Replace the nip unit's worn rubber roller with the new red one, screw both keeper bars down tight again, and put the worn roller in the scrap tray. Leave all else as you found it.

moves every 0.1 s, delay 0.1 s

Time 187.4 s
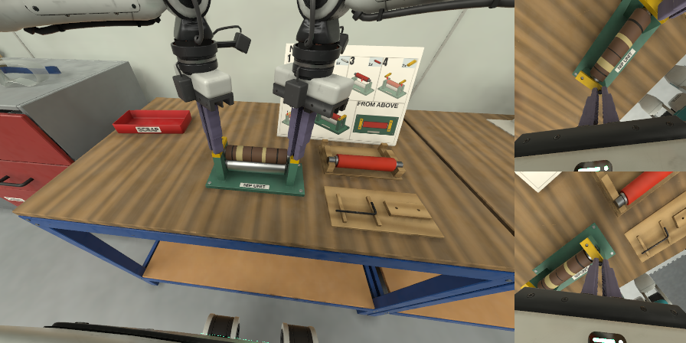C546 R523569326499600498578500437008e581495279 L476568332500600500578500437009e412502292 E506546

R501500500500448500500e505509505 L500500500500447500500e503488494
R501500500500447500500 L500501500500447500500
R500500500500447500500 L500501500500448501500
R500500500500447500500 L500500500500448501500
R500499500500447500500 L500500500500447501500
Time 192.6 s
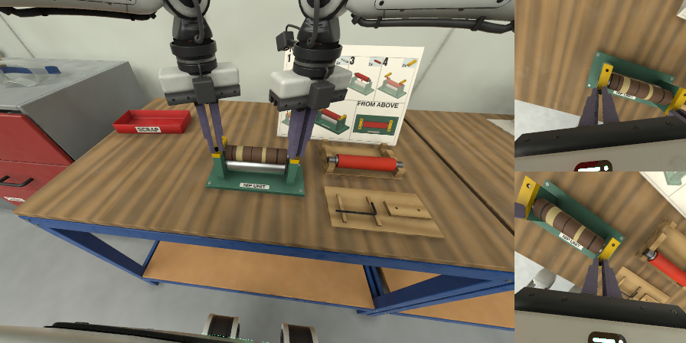C546 R523568327501600499586499552009e583503283 L476568332501600500586499552009e414495288 E506546

R501500500500448501500 L500500499499447500500e508487493
R501500500500447500500 L499500499500447500500
R501500500500447500500e501507503 L499500499500448501500
R501500501500451500514 L499500499499451501514
R501500501500468500508 L499500499499467501508
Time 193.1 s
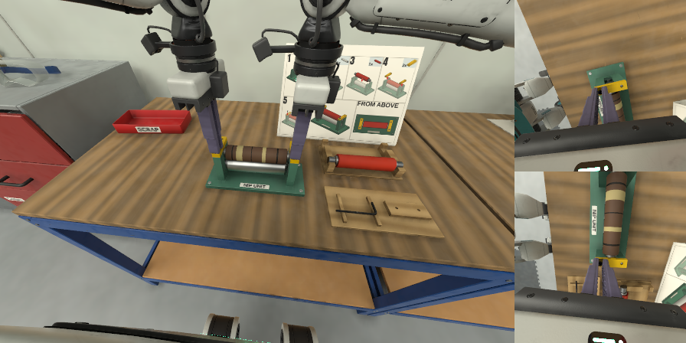C546 R523568327501600500502500600009e585508285 L475568332500600500502500600009e418489284 E506546

L499500499500490501500
R501500501500518499500 L500500499500519501500
R499500500500542499500 L500500500499542500500
R499500500500552500500 L499500501500551500500
R500500500500553500500e498488495 L499500500500553500500
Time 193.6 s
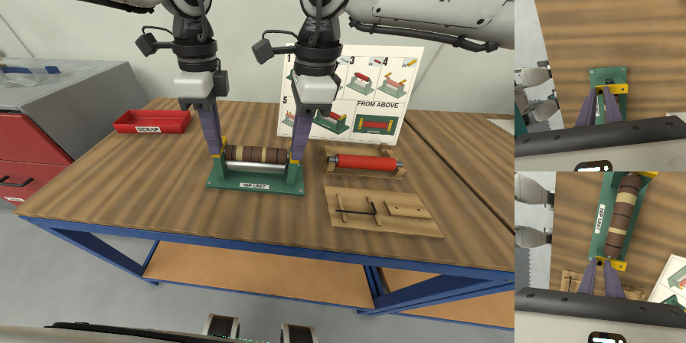C546 R523568328502600500524500597017e584506284 L475568332500600500524500597017e416492286 E506546

R500500499500553500500 L500500499500553500500
R499500499500553500500 L501500500500553500500
R500500500500553500500 L500501501500553500500e496509505
R500500500500553500500 L500500500500553500500
R500499500501553500500 L500500500500553500500
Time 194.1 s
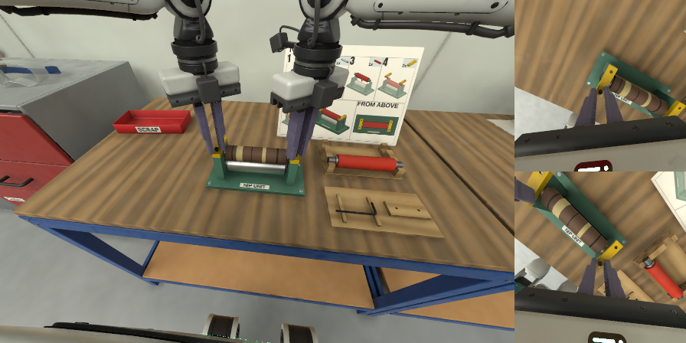C546 R524569327501600499595500530017e583501282 L475568332500600500595500531017e413498290 E506546

R500499499500552500500e495487493 L500500500500553500500
R500500500500552500500 L500500500500553500500
R500500500500553500500 L500500499500553500500
R500500500500553500500 L500500500500552500500e498508504
R500500500500553500500 L500500500499552500500
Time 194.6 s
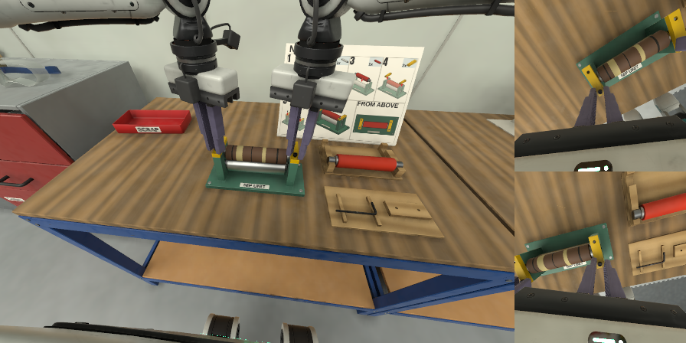C546 R524568326499600499576500435017e580494278 L476568332500600500576500435017e411504293 E506546

R500500500500553500500 L500500500499553500500
R500500500500553500500 L500501500500553500500e498508503
R500500499500552500500e488486491 L500501500500553500500
R499500499500549500483 L500500500500549500483
R500500500500533500500 L500500500500532500500
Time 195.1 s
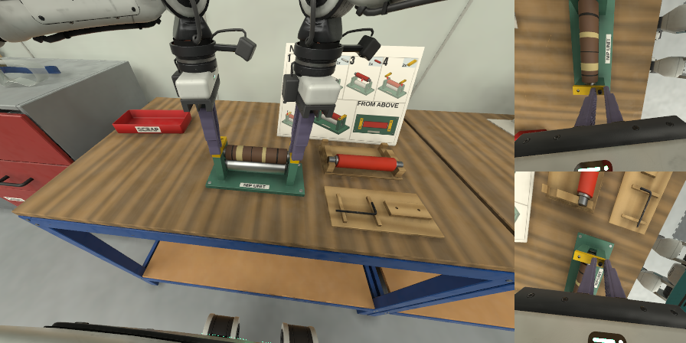C546 R523568326499600500485500401017e575487274 L476568331500600500486500401017e410509295 E506546

R500499501500514500500 L501500500500514500500
L501500500500504500500
L500500500500501500500
R500500500500500500500
hold
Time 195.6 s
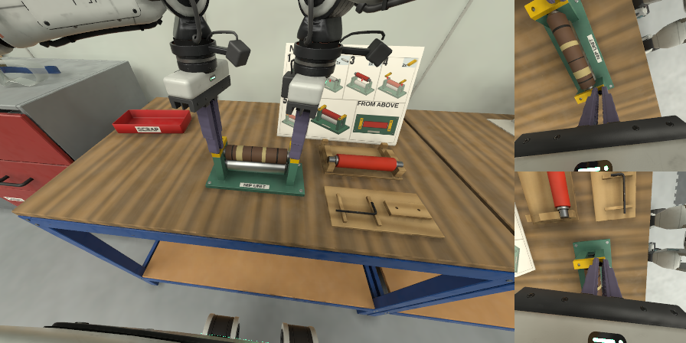C546 R523568326499600500464500407008e574486273 L476568331500600500465500406009e410509295 E506546

hold
hold
R500500500500477500500 L500500500500477500500
R500499500500455500500 L500500500500455500500
R500499500500448500500 L500500500500448500500e502489496
R500500500500447500500 L500500500500447500500
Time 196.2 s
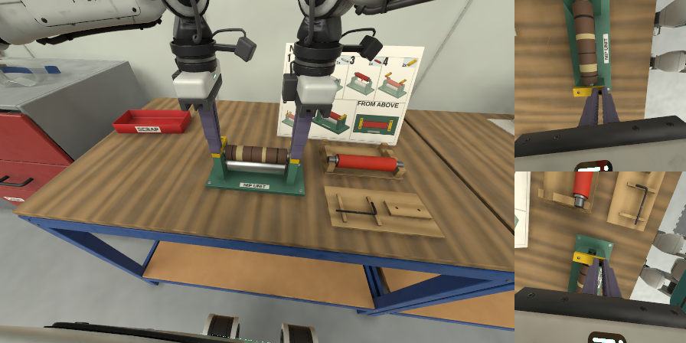C546 R523568326499600500518500402008e577490276 L476568332500600500518500402009e411507294 E506546

R500500500500447500500 L500500500500447500500
R500500500500448500500 L500500500500447500500
R500500500500448500500 L500500500500447500500e503488495
R500500500500447500500 L500500500500447500500
R500500500500447500500 L500500500500448500500
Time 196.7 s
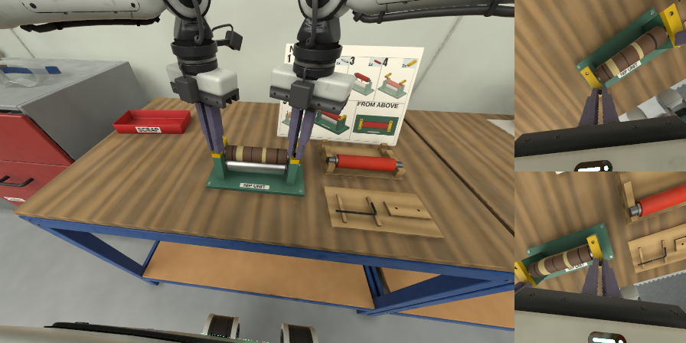C546 R523569327500600499593499463008e582497280 L476568332500600500593500464009e412502292 E506546

R500500500499447500500e504511505 L500500500500448500500
R500500500499447500500 L500500500500447500500
R500500500500447500500 L500500500500447500500e506487493
R500500500500447500500 L500499500500447501500
R500500500500448500500 L500499500500447501500
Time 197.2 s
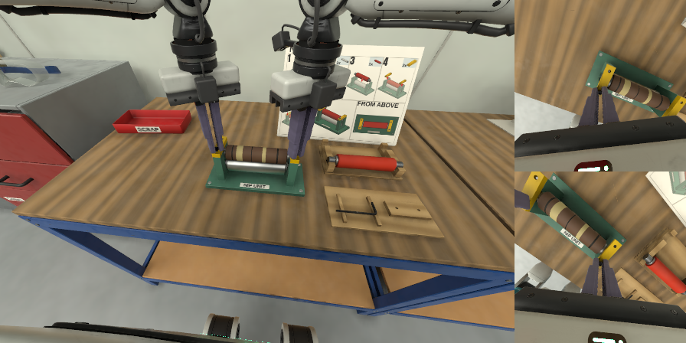C546 R523568327502600499580499560008e584503283 L475568332500600500580500560009e415495288 E506546

R500500500500448500500e503507503 L500499500500447500500
R500500501500447500500 L500500500500447500500
R500500501500447500500 L500500500500448501500
R500500501500451500514 L500499500500451501514
R500500501500468500509 L500499500500467500508
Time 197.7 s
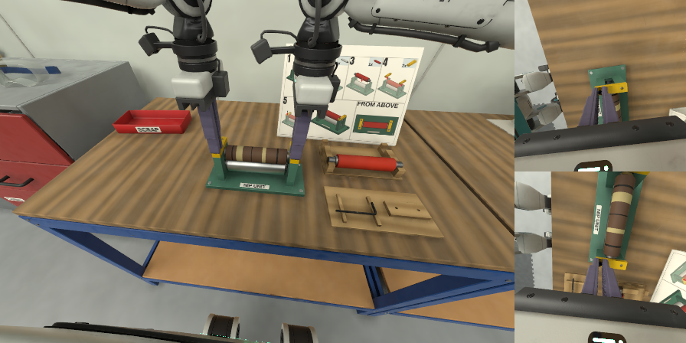C546 R522568327502600501494499600008e585508285 L475568332500600500493500600009e418489285 E506546

L500499499500490500500
R500500501500518500500 L500499499500519500500
R500500500500542500500e499490496 L500499500500542500500e495507505
R500500499500552500500 L500501500500551500500
R500500499500553501500 L500501500500553500500
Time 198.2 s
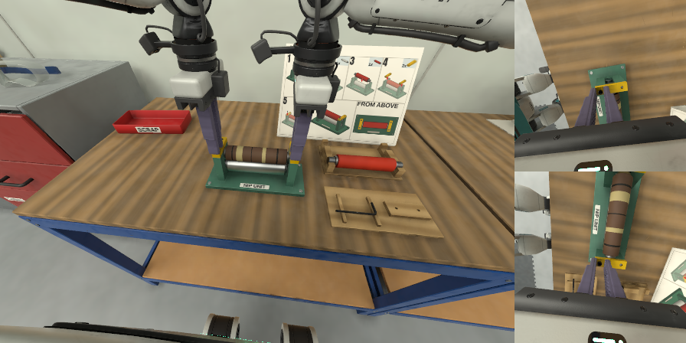C546 R523569327502600500534499594017e584506284 L475568332500600500533500594017e417492287 E506546

R500500500500553501500 L500501500500553500500
R500500500500553500500e497488494 L500500500500553500500
R500499500500553500500 L500500500500553500500
R500499500500553500500 L500500500500553500500
R500500500500553500500 L500500500500553500500e496508504
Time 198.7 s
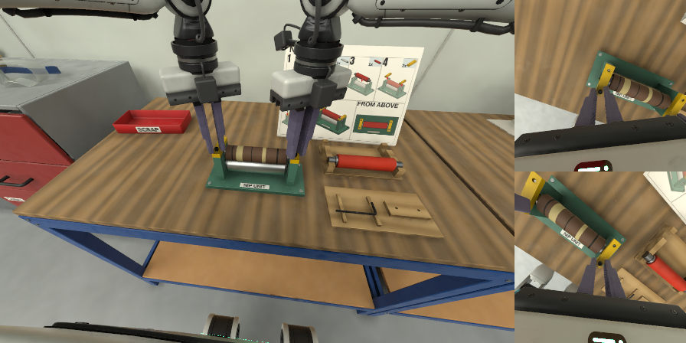C546 R523568327500600499598500520017e583500281 L476568332500600500598500521017e413499290 E506546

R500500500500553500500 L500500500500552500500
R500500500500552500500 L500500500500552500500
R501500500500552500500 L500500501500553500500
R500501500500553500500e492487493 L500500500500553500500
R500500500500553500500 L500500499499553500500e498508503
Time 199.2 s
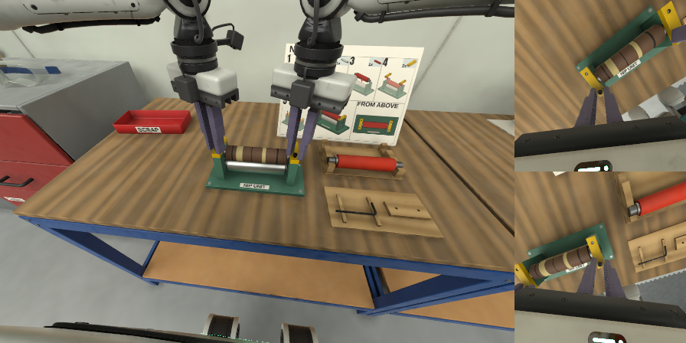C546 R524569326499600499569500428017e580494278 L476568332500600500569500428017e411504293 E506546

R500499500500553500500 L500500500499553500500
R500500500500553500500 L500500500500553500500
R499500500500553500500 L500500500500553500500
R499499500500549500482 L500501499500549500483e498506502
R500500500500532500500 L500501500500532500500
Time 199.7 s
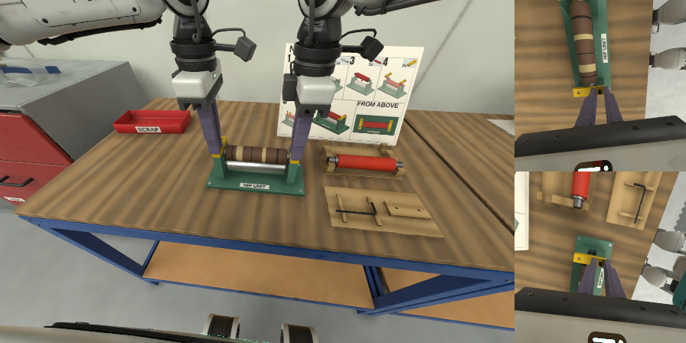C546 R523568326499600500476500403017e575488274 L476568331500600500477500403017e410509295 E506546

R500500500500514500500 L500500500500514500500
R500500500
L500500499499501500500
R501500501500500500500
hold
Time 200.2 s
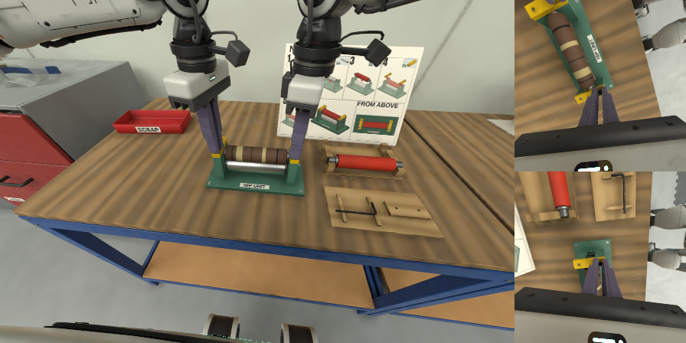C546 R523568326499600500464500407009e574487274 L476568332500600500465500407009e410509295 E506546

hold
hold
R501500501500477500500 L500500499500477500500
R501500501500455500500 L500499499500454500500
R501500501500448500500 L500499499500447500500
R501500501501447500500e509510505 L500499499500447500500e502489495
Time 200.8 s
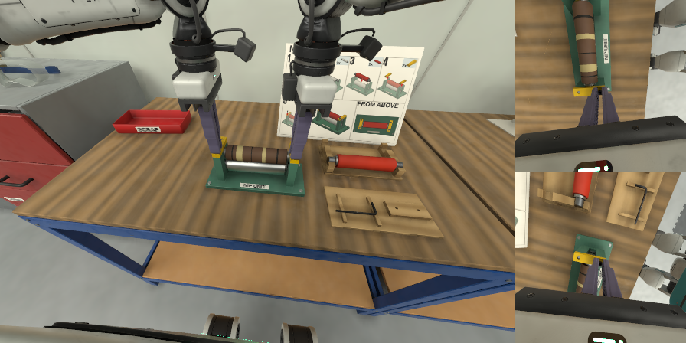C546 R523568326499600499517499402009e577491276 L476568332500600500518500402009e410508294 E506546

R501500501501447500500 L500499499499447500500
R501500501500447500500 L500499499499446500500
R501500501500447500500 L500499499500446500500
R501500501500447500500 L500499500500447501500e504487495
R501500501501447500500 L500499500500447501500
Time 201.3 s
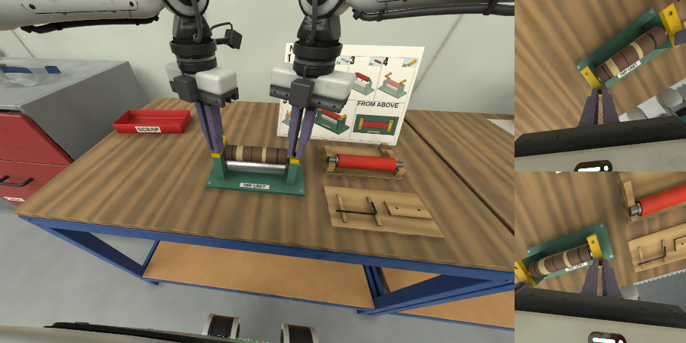C546 R524568326500600498593499463009e581497280 L476568332500600500593500463009e412502292 E506546

R501500500501447501500 L500499500500447500500
R501500500500447500500 L500499500500447500500
R501500501500447500500e502509504 L500499500500447500500e506487493
R501500501500447500500 L500499500500447501500
R500500501500447500500 L500499500500447501500
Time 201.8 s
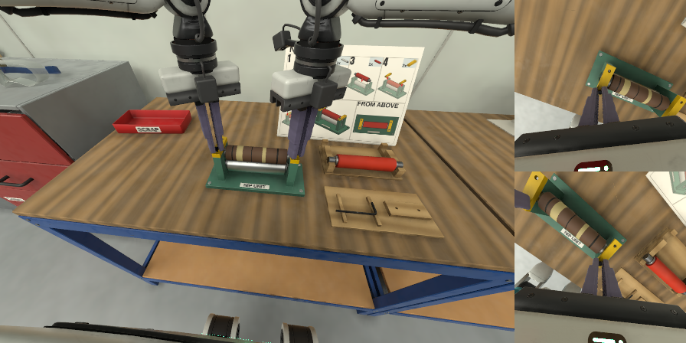C546 R523568327501600499580500560009e584503283 L476568332500600500580500560009e415496289 E506546

R500500501500448500500 L500499500500447500500
R500500501500448500500 L500499500500447500500
R500500500500447500500 L500499500500448501500e508486492
R500500500500450500514 L500499500500451501514
R500500500500467501508 L499499500500467500508
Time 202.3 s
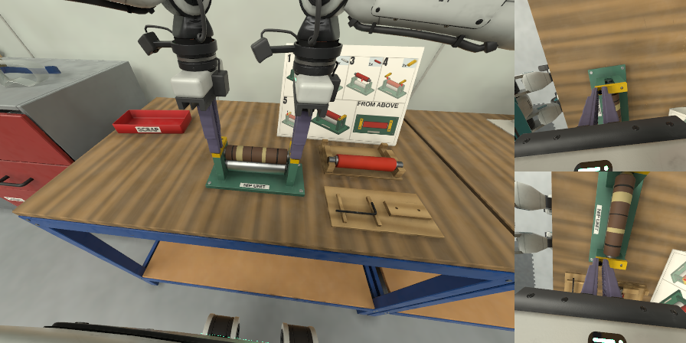C546 R522568327502600500493500600009e585509285 L475568332500600500493500600009e418489285 E506546

R500500500500490500500 L499499500500490500500
R500500500500519500500e499493497 L499499500500519500500
R500500500500542500500 L499499500500542500500
R500500500500551500500 L500500499500551500500
R500500500500553500500 L501501500500553500500
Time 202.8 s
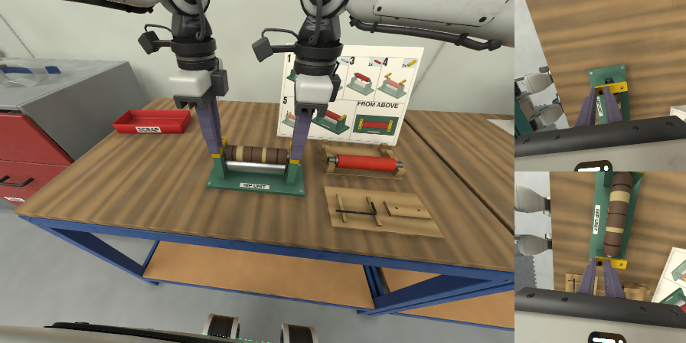C546 R523568327502600500534500594017e585506284 L475567332500600500534500594017e416492287 E506546

R500499500500553500500 L500501500500553500500e495510506
R500500500500553500500 L499501500500553500500
R499500500500553500500 L500501500500553500500
R499500500500553500500e496487494 L501501500500553500500
R500500500500553500500 L500500500500552500500
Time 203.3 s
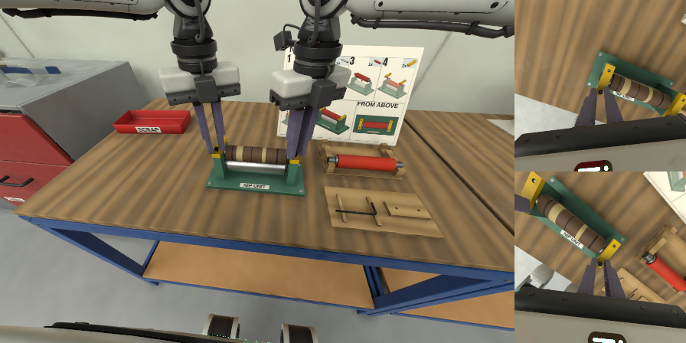C546 R523568327501600498598500520017e583501282 L476568332500600500598500521017e413499290 E506546

R500499500501552500500 L500500500500552500500
R500500500500552500500 L500500500500553500500e497508503
R501500500500553500500 L501500500500553500500
R500500500500553500500 L501500499500553500500
R500500499500553500500e492486492 L500500500500553500500
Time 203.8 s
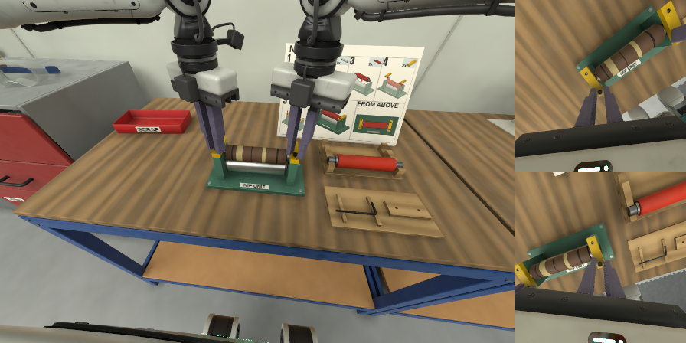C546 R523568326499600499569500427017e580495279 L476568332500600500569500428017e412504293 E506546

R500500500500553500500 L499500500500553499500
R500499500500553500500 L500500500499552500500e498508503
R500500500500552500500 L500500501500552500500
R500500500500549500483 L500500500500550500483
R499500499500533500500 L500501500500533500500
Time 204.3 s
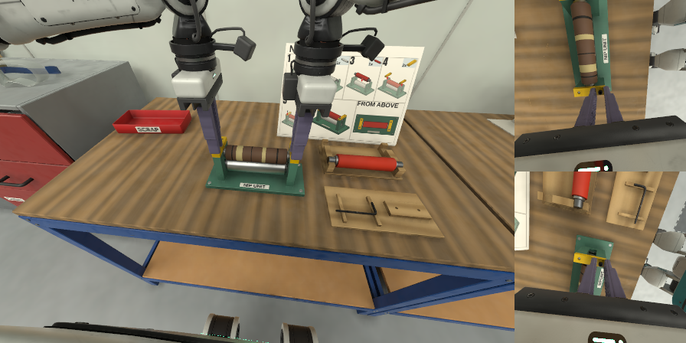C546 R523568326499600500477500403017e575488274 L476568331500600500477500403017e410509295 E506546

R499500499500514500500 L500500500500514500500
hold
R500500500
R500500500499500500500
hold
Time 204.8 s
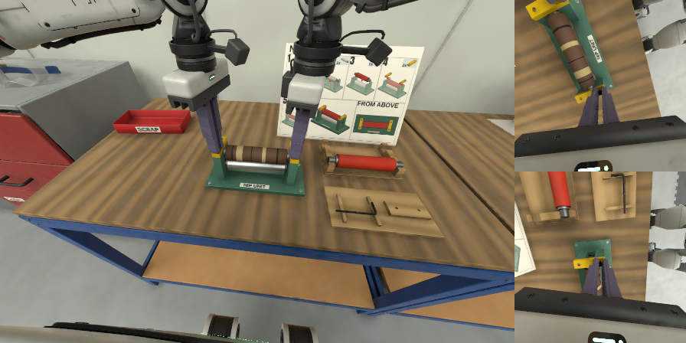C546 R523568326499600500464500407008e574487274 L476568331500600500465500406009e410510295 E506546

hold
hold
R500500500500478500500 L500500500500478500500e502493498
R500500500500455500500 L500500500500455500500
R500500500500447501500 L500500500500448500500
R500500500500447501500 L500500500500448500500
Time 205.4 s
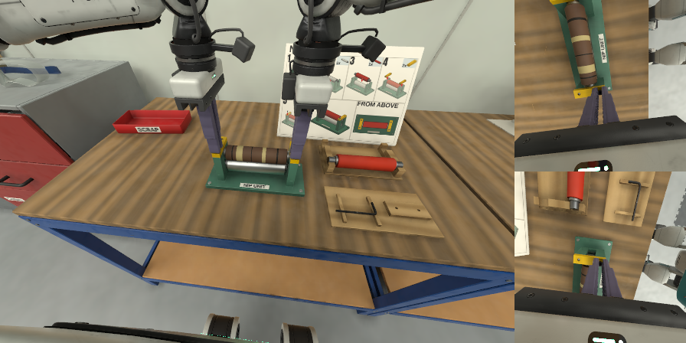C546 R523568326499600499508500400008e578491276 L476568332500600500508500400009e410507294 E506546

R500500500500448500500 L500500500500447500500e503490496
R500500500500448500500e506509505 L499500500500447500500
R500500500500447500500 L499500500500447500500
R500500500500447500500 L499500500500447500500
R500500500500447500500 L500500500500447500500
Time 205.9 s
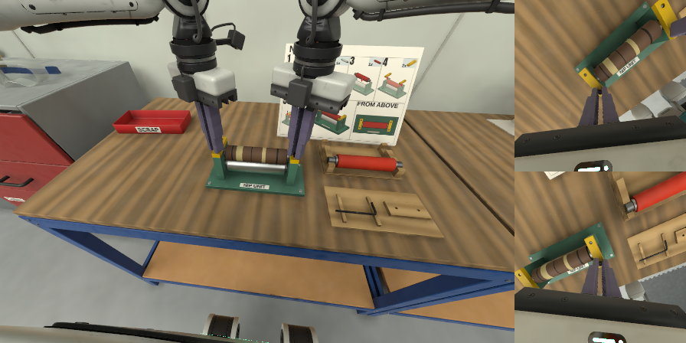C546 R523568326500600499589499454008e581497280 L476568332500600500589500455009e412502292 E506546

R500500500500447500500 L500500500500447501500e505488495
R500500500500447500500 L500500500500448500500
R500500500500447501500 L500500500500448500500
R500500500500448500500 L500500500500447500500e507488494
R500500500500448500500e502508503 L500501500500447501500
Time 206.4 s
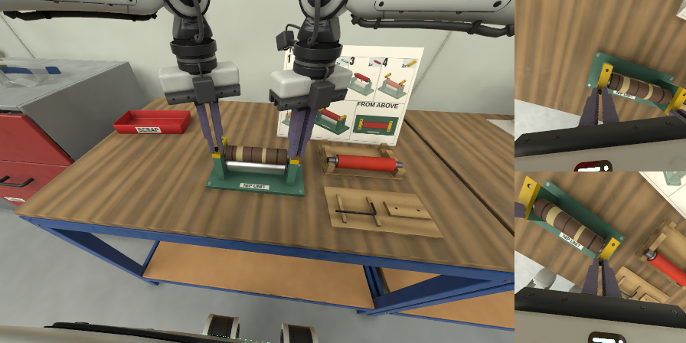C546 R523568327501600499586499552008e584504283 L476568332500600500586500552009e414496289 E506546

R500500500499447500500 L500501500500447500500
R500500500499447500500 L500501500500447500500
R500500500500447500500 L500500500500447500500
R501500500500451500515 L500500500500451500515
R501500500500468500509 L500500500500468500508e507491495
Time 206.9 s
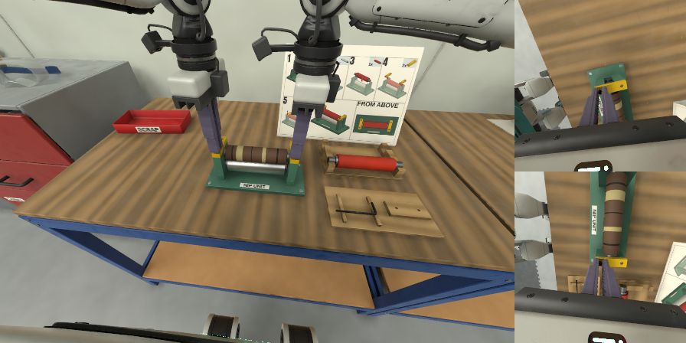C546 R523568327501600501502499600008e585509285 L475568332500600500501500600009e417490285 E506546

R501500500500489500500 L500500500500490500500
R500500500500518500500e499494498 L500500500500518501500
R499500500500542500500 L500500500500542501500
R499500500500552500500 L500500500499552500500
R500500500500553500500 L500500500500553500500
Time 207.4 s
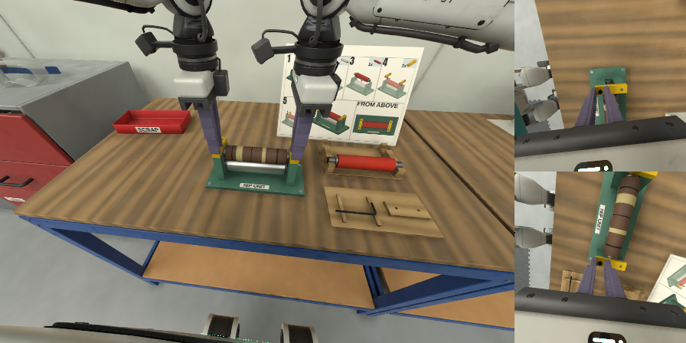C546 R523568327502600501524499597017e585507284 L475568332500600500524500597017e416493287 E506546

R500500500500553500500e498489495 L500500500500553500500
R500500500500553501500 L499499500500553500500
R500500500500553500500 L499500500500552500500
R500500500500553500500 L500500500500553500500e496509504
R500500499500553500500e496487493 L500500500500553500500
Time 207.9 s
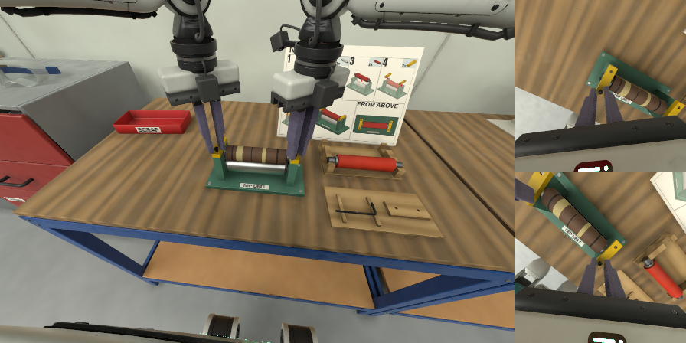C546 R523568327501600499595499530017e583501282 L476568332500600500595500531017e413499290 E506546

R500500499500552500500 L500500500500553500500
R499500500500552500500 L500500500499553500500
R500500501500553500500 L501500500499552500500
R500500501500553500500 L500500500500552500500e497508503
R500500500500553500500 L500501500500553499500
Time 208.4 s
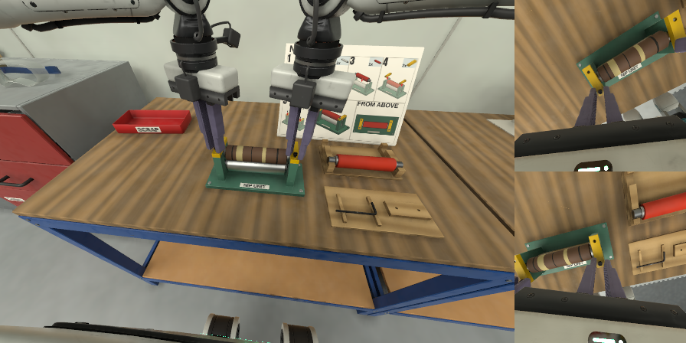C546 R523568326499600499576500435017e580495279 L476567332500600500576500435017e411504293 E506546

R500500500500553500500e492486492 L500500500500553500500
R500500500500553500500 L501500500500553500500
R500500500500552500500 L501501499500553500500
R500500500500549500483 L500501499500549500483e500506503
R501499501500533500500 L500500500500532500500
